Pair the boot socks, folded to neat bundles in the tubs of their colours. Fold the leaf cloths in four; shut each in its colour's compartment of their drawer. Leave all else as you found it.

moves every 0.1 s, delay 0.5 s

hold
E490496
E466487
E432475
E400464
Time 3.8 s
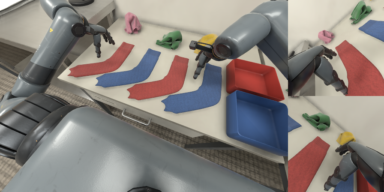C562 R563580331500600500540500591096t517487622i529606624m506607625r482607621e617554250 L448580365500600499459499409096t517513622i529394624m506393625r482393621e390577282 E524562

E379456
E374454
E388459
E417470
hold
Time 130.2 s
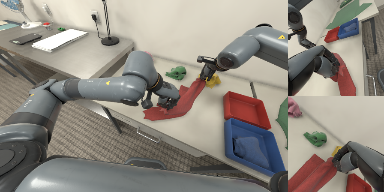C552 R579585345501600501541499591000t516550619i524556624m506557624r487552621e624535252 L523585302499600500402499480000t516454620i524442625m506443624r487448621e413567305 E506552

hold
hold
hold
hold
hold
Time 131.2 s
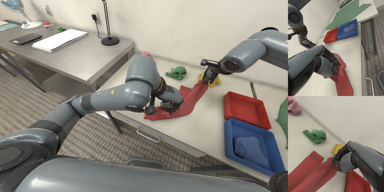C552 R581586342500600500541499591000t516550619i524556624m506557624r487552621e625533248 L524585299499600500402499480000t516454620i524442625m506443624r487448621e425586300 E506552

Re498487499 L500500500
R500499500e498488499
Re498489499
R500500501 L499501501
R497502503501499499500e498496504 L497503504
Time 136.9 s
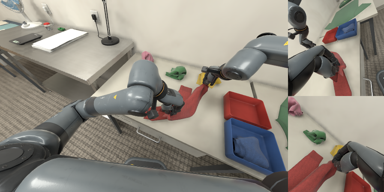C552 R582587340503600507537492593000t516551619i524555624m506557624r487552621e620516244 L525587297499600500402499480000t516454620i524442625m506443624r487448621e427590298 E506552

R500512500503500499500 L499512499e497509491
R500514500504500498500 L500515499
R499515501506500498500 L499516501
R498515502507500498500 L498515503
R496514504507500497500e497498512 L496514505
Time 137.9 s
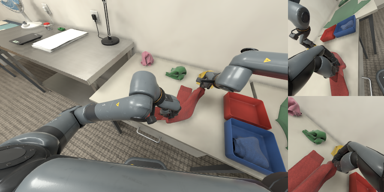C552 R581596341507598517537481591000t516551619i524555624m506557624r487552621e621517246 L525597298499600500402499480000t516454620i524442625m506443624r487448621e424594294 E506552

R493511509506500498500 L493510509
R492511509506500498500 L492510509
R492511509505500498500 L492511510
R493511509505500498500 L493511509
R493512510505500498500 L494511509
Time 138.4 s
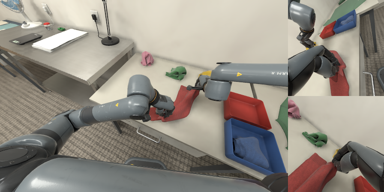C552 R578603346512595529535468588000t516551619i524555624m506557624r487552621e618517256 L522604303499600500402499480000t516454620i524442625m506443624r487448621e418596290 E506552

R493512509504500498500 L494511510
R495510508503500498500 L494510509
R496508507503500499500 L494509507
R496507505 L496507505
R497505504502500499500 L497505503
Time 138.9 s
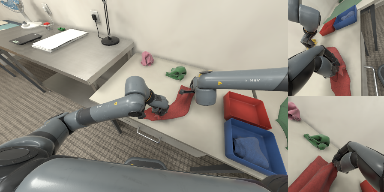C552 R574609351515591539534458584000t516551619i524555624m506557624r487552621e614521267 L518609308499600500402499480000t516454620i524442625m506443624r487448621e414596286 E506552

L499503501
R499501501500500500500
R500500500
hold
hold
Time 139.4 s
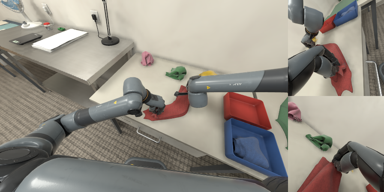C552 R572614355517589543533454582000t516551619i524555624m506557624r487552621e611525274 L515614312499600500402499480000t516454620i524442625m506443624r487448621e411596284 E506552

hold
R499497501 L498503501
R497495502 L495506501
R497493503 L494507501
R497493503 L494506501
R497494503 L494507501
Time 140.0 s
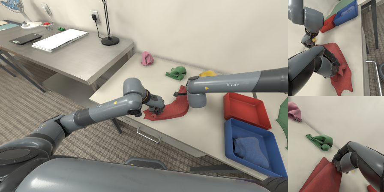C552 R571614355518588544533453582000t516551619i524555624m506557624r487552621e610525275 L515615312499600500402499480000t516454620i524442625m506443624r487448621e410596283 E506552

R497495502 L495507501
R498496501 L497504501
Re497497502
hold
hold
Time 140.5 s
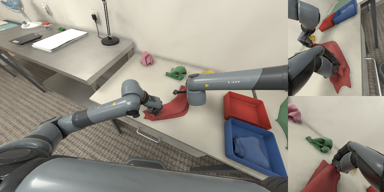C552 R570612357518588544533453582000t516551619i524555624m506557624r487552621e610524275 L512618312499600500402499480000t516454620i524442625m506443624r487448621e408596281 E506552

hold
Rt505520488i499483492m500490495 L499500499t505475486i498520491
R501499501499500500500t503509496i499490496m500494497r500502500 L498500499t503486494i499513495m500506497r500498500
R501498501t501488503i500503500m500504499r499509500 Lt501506501i500500498m500497499r499492500
R501498501498500501500t501484505i500503501m500502500r499507500 L498501499t500511503i500499500m500498500r499493500
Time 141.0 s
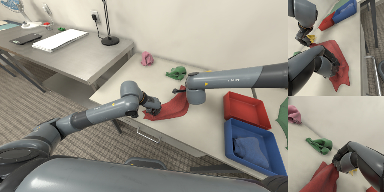C552 R569610357518588544533453582000t516551619i524555624m506557624r487552621e609523276 L511619313499600500402499480000t516454620i524442625m506443624r487448621e407596280 E506552

Rt501478504i501508500m500509501r499509500 L498501499t500519503i501493500m500493500r499492500
R500498500498500501500t500489503i500504501m500503501r500503500 L498500500t500514503i500496501m500496501r500496500
R500498500t500490500i501507500m500507500r499507500 L498500500t500511500i501493500m500493500r499492500
R501498501499500501500t500497500i500502500m500502500r500503500 L498500499t500502500i500498500m500498500r500497500
R501498501498500501500t500493500i501507500m500507500r499507500 L499500499t500505500i501494500m500494500r499493500
Rt500489500i501511500m500510500r499511500 L499500499t500509500i501490500m500490500r499490500
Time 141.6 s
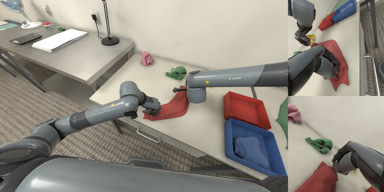C552 R570610358517589542533455583002t517540622i525558624m506559624r486559621e609522275 L510620312499600500402499480004t517461622i525441624m506441624r486441621e406596279 E506552

Rt500487500i501513500m500512500r499512500 Lt500509500i501490500r499490500
R500500500 Lm500494500
hold
hold
Rr500501500
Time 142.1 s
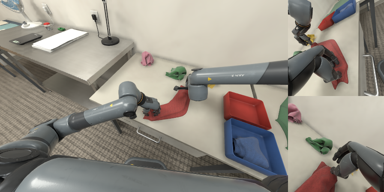C552 R570609358516591539534458584025t517526624i525567625m506568624r486568621e610522274 L510620312499600500402499480025t517474624i525433625m506432624r486432621e405596279 E506552

R500496500498500500500 L500498501
R501489499496500501500 L500494502
R503482497494500503500 L500491501
R505478494492500504500 L500489501
R507479490491500503500 L500489501
R510482487493500503500 L500491500
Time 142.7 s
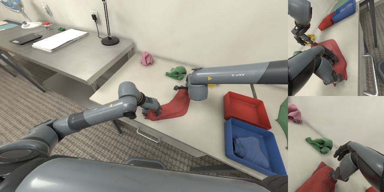C552 R570609358516591539534458584047t517515623i526578624m506578624r485578621e610521274 L509620312499600500402499480041t517482624i526424625m506425624r485424621e405596278 E506552

R514486485494500502500 L500493500
R519488482495500502500 L500494500
R521490480495500502500 L500495500
R522492480496500502500 L500496499
R519495482496500502500
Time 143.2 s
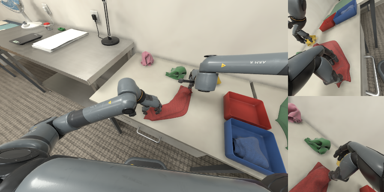C552 R572600355512595528536470588047t517515623i526578624m506578624r485579621e613516267 L509615313499600500402499480041t517482624i526424625m506425624r485424621e405594281 E506552

R516498485 L500499500
R511500490498500500500
R505501495
hold
hold
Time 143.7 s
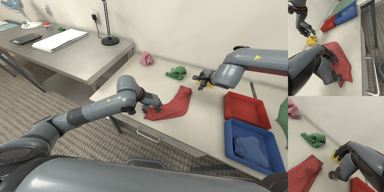C552 R581594345508598519536479591047t517515623i526578624m506578624r485579621e620516250 L509612313499600500402499480041t517482624i526424625m506425624r485424621e405594282 E506552

hold
R508499493 L500501500500501500500t500499500i500501500r500501500
R517498485 L500503501500502500500t500498500i500502500m500502500r500503500
R526498476 L499505501500504500500t501495499m500501500
R530498469 L499507501500505500500t501489498i500505499m500502499r500503500
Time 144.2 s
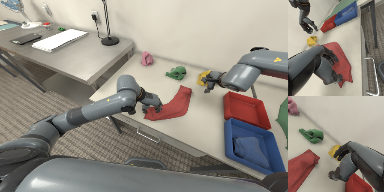C552 R586594340507598516537482591047t517515623i526578624m506578624r485579621e622518242 L509612313499600500402499480041t517482624i526424625m506425624r485424621e406594282 E506552

R531497466498502501500 L500508501500504500500t500499500i500501500m500500501
R530496466497504502500e494521450 L500508501500503500500t500493499i500505500m500503500
R525497469496505502500e492519458 L500507501t499504501i500500501m500501501
R521497472496506502500e491515466 L500506501m500501500
R516498477496505502500e492511474 L500505501t500505501i500498500
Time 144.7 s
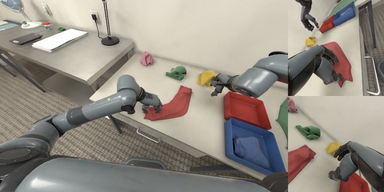C552 R595593333507598516537482591047t517515623i526578624m506578624r485579621e623521231 L509614313499600500401499484036t517479623i526426625m506426624r485427621e405593282 E506552

R511498483497504502500 L500504501
R506499491
hold
R501500500499500500500 L500500500
hold
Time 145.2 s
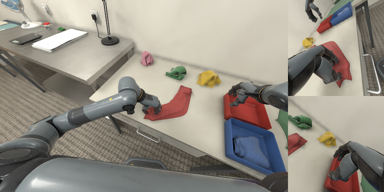C552 R608591316505599510545488589047t517515623i526578624m506578624r485579621e620531206 L509617314499600500401499488033t516477623i526429625m506428625r485428621e405594282 E506552

hold
hold
L499503500
L499507500
L500507500
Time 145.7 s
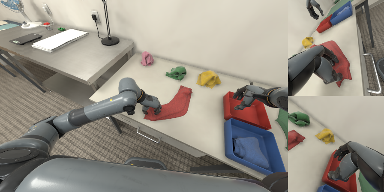C552 R610591312504600508547491588047t517515623i526578624m506578624r485579621e618533201 L509618314499600500401499488034t517478624i526428625m506428625r485428621e405594281 E506552

L500505500
L500504500
L500504500
hold
L499504500
hold
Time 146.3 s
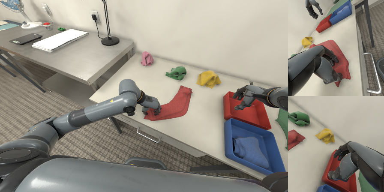C552 R610591312504600508547491588047t517515623i526578624m506578624r485579621e619533201 L509620314500600500401500488034t517478624i526428624m506428624r485428621e405595280 E506552

hold
Lt500496499i500500501r500504500
L500504500t501488498i500505500m500502500r500505500
L501504500t502477494i499511498m500506499
L501504500t503468488i499518494m500510497r500503500
L501504500t503472488i499518494m500510497r500503500
L501503500t502485493m500507498r500504500
L501503500t502484493i499513496m500506499r500504500
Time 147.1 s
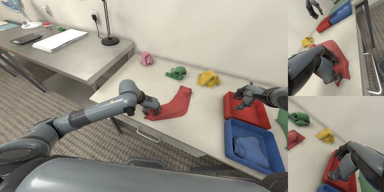C552 R610591312504600508547491588047t517515623i526578624m506578624r485579621e619533201 L510621314500600500401500488031t517477623i526429625m506429624r485430621e405595280 E506552

L501503500t502486494r500504500
L502503500t503483492i499515495m500506499r500504500
L502504500t502484492i499515495
L502504501t503481491i499517494m500506498r500503500
Lt503480490m500506498
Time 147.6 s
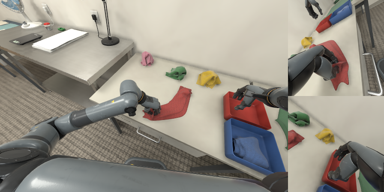C552 R610591312504600508547491588047t517515623i526578624m506578624r485579621e619533201 L510621314500600500401500488000t518454618i525439622m506439621r486436621e406595280 E506552

L501504500i499518494m500507498r500502500
L502504500t503479489
L502504500i498519493r500502500
L502504500t503477488m500508497r500502500
hold
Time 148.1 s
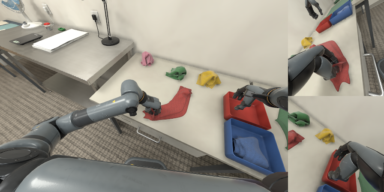C552 R610591312504600508547491588047t517515623i526578624m506578624r485579621e619533201 L512621314500600500401500488000t518454619i525440623m506441622r486441621e407595281 E506552

Li498519492
Lr500501500
Lm500508497
L500504500
hold
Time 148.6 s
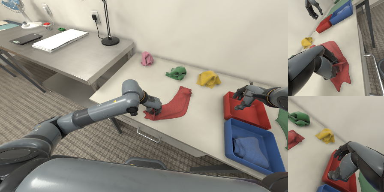C552 R610591312504600508547491588047t517515623i526578624m506578624r485579621e619533201 L512621314500600500401500488000t518455619i525440624m506442623r487444621e407595282 E506552

Li498520492
L500500501500500500500t504476488
L501499501
L502497501500500501500m500509496r500501500
L504492502t504475487i498522491m500510496
L505488504
L506486505500499500500r500501500
L507486505500497500500t504475486i498523490m500511495r500502500
L508486506500496500500t504474486
L509487507500496501500
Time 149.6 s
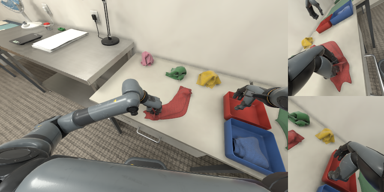C552 R610591312504600508547491588047t517515623i526578624m506578624r485579621e619533201 L513620314500600500401500488000t518454620i525440625m506442624r487445621e408595282 E506552

L509489507500497501500
L508491506500498500500
L507493505500498500500
L505495504500498500500
hold
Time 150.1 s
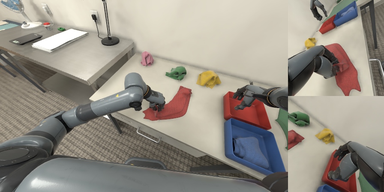C552 R610591312504600508547491588047t517515623i526578624m506578624r485579621e619533201 L516613317499600500401499484000t518454620i525440625m506442624r487447621e412594287 E506552

hold
L500500500
hold
L501499500
L503496502500499500500
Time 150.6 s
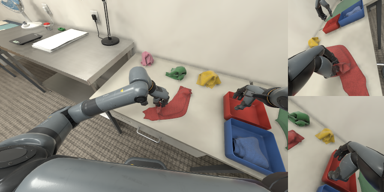C552 R610591312504600508547491588047t517515623i526578624m506578624r485579621e619533201 L520608320498600500402498480000t518454621i525439625m506442624r487448621e417592292 E506552

L506493504500497500500
L510489507500495500500
L512487509500495499500
L514486510501494499500
L514487510501494500500
L515488511500493500500
L516488512500493499500
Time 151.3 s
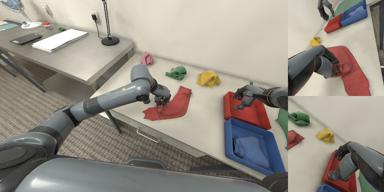C552 R610591312504600508547491588047t517515623i526578624m506578624r485579621e619533201 L522606321498600500403498477000t518454621i525439625m506442624r487448621e419592293 E506552

L517489512500492500500
L517490512500491500500
L517491513501491500500t504474485
L517492513501491500500
L517495513500491500500
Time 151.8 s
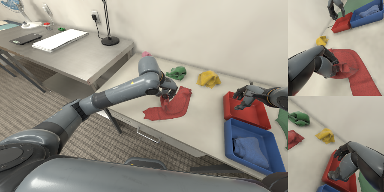C552 R610591312504600508547491588047t517515623i526578624m506578624r485579621e619533201 L530599327499600499406499465000t518454621i525439625m506442624r487448621e427589299 E506552

L517498513500491499500
L517500513501491499500
L517503513501491500500
L517505513501491500500
L518506513500490500500
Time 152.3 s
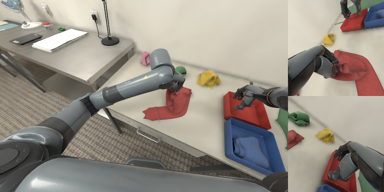C552 R610591312504600508547491588047t517515623i526578624m506578624r485579621e619533201 L539594334499600499413499451000t517454621i525440625m506442624r487448621e438585304 E506552

L517506513500490500500
L516508512501491500500e515492503
L516509512501491499500e510487506
L516510512501492499500e509484507
L515512511500493500500e510485506
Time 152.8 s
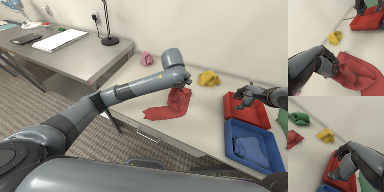C552 R610591312504600508547491588047t517515623i526578624m506578624r485579621e618533201 L549596341499600500423499436000t517454621i525440625m506442624r487448621e448583306 E506552

L514513511500492500500e513491502
L514514511500492499500e516497498
L514515511500493499500i498523490
L514516511500493500500
L514514511500493501500
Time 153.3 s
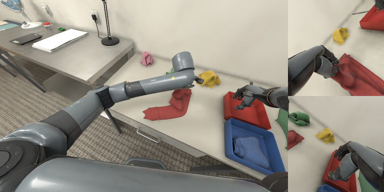C552 R610591312504600508547491588047t517515623i526578624m506578624r485579621e619533201 L558601348499600500434499425000t517454621i525440625m506442624r487448621e456577308 E506552

L513512510499494501500m500512495
L511512508498495501500
L508509506498496501500
L505506504499497501500i498523490r500501500
L503503502
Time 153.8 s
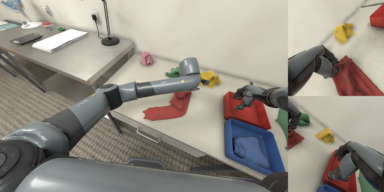C552 R610592312504600508547491588047t517515623i526578624m506578624r485579621e619533201 L565609354499600499446498416000t517454621i525440625m506442625r487448621e465575307 E506552

L501501501
L500500500500500499500
hold
hold
L501501501t504480490i498519492m500509495r500498500
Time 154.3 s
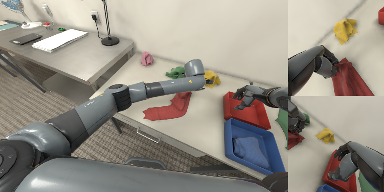C552 R610592312504600508547491588047t517515623i526578624m506578624r485579621e618533201 L570614357497600495452494412000t517454621i525440625m506442625r487448621e475572305 E506552

L502502503t501496499i499510497m500504498r500495500e502493503
L504503506t500514502i500497499m500495499r499489500e505489503
L504503508t500511503i500501500m500499500r499494500e507491501
L506503509t500517502i500495499m500493500r499492500e510488501
L506502512t500507501i500498500m500498500r500497500e512484501
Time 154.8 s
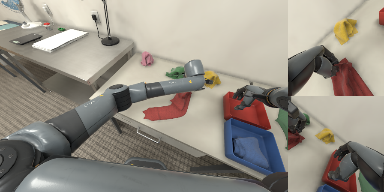C552 R610592312504600508547491588047t517515623i526578624m506578624r485579621e619533201 L570614357498600495453495412000t517454621i525440625m506442625r487449621e475572305 E506552

L506500514500500500500t500508500i501493500m500493500r499493500e515483499
L507501514t500501500i500498500m500498500r500498500e518485495
L506501512t500506500i501493500m500493500r499493500e516488494
L503500509t500506500i501493500m500494500r499493500e511491496
L500497505e502494500
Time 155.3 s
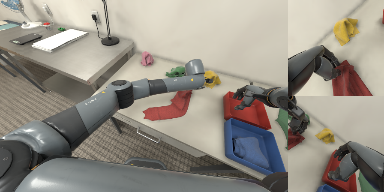C552 R610591312504600508547491588047t517515623i526578624m506578624r485579621e619533201 L573616361497600495452494412015t517469624i525438624m506438624r486438621e478568305 E506552

L499495502501500499500t500501500i500499500m500499500r500499500e496495504
R499499500 L498492501502500499500t500502500i500499500m500498500r500499500e491494507
L497489501502500499500e490492508
L496486501e489488508
L495484501501500499500i500499500r500499500
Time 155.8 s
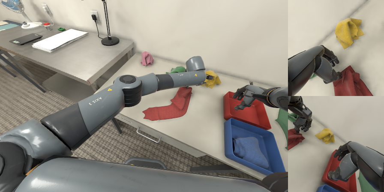C552 R610592312504600508547491588047t517515623i526578624m506578624r485579621e618533201 L575616368497600495452494412031t517477623i526429625m506429624r485429621e485560303 E506552

L496483501
L496484501501500499500
L497486501
L497490501
L498494500
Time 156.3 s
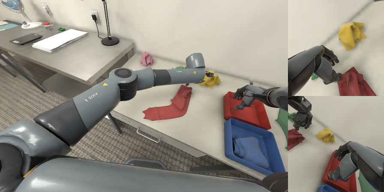C552 R610591312504600508547491588047t517515623i526578624m506578624r485579621e618533201 L574610368499600497452497412035t517479623i526428625m506427624r485427621e482556306 E506552

hold
L500500500
hold
L499500499
L493498494500502500500
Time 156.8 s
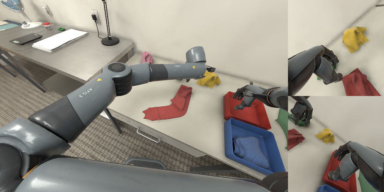C552 R610591312504600508547491588047t517515623i526578624m506578624r485579621e619533201 L572603369500600499452499412036t517479623i526427625m506427624r485427621e478553309 E506552

L485496488500505500500
L475494481500509500500
L469493475500512500500r500501500e451498514
L466494473500513500500i500501500m500501500e448498510
L465496472500513500500e451500506
L465498471499513500500e452501502
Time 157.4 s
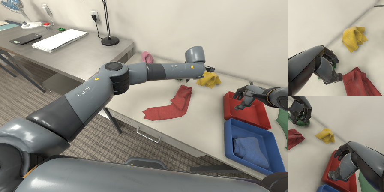C552 R610591312504600508547491588047t517515623i526578624m506578624r485579621e618533201 L570603367500600499450499413036t517479623i526427625m506427624r485427621e475553310 E506552

L465500471499514501500e455500499
L464502471499515501500e456499496
L463504470499515500500
L463505471499515500500
L464507471499515501500
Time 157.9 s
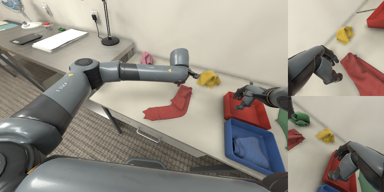C552 R610591312504600508547491588047t517515623i526578624m506578624r485579621e619533201 L554600354500600500433501426035t517479623i526428625m506428624r485428621e450553316 E506552

L465508471499516501500
L465509471499516501500
L467510471499515500500
L469511472499515500500
L472513474500515500500
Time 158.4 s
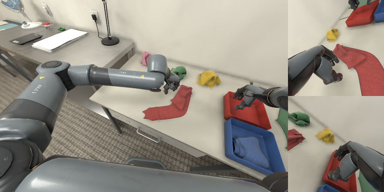C552 R610591312504600508547491588047t517515623i526578624m506578624r485579621e619533201 L535601338500600500416500446035t517479623i526428625m506428624r485428621e425553313 E506552

L475516475500514501500e477493484
L479520478499511501500
L483523482499508500500
L487522486499506500500
L491518490500504500500
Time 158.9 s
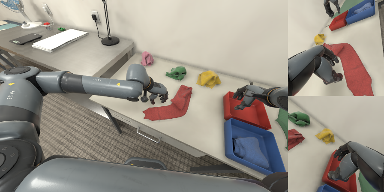C552 R610591312504600508547491588047t517515623i526578624m506578624r485579621e619533201 L517606323500600500404500472035t517479623i526428625m506428624r485428621e406552304 E506552

L496510495
L499504498
hold
hold
hold
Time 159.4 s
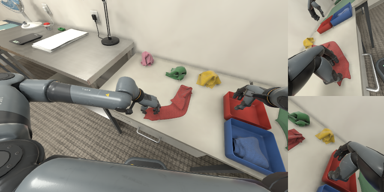C552 R610591312504600508547491588047t517515623i526578624m506578624r485579621e619533201 L508617313500600500401500489035t517479623i526428625m506428624r485428621e396552297 E506552

L500503500
L500507500
L500508500
L500505500
L499505500
L499504500499500501500
Lt500499500i500498501m500499501
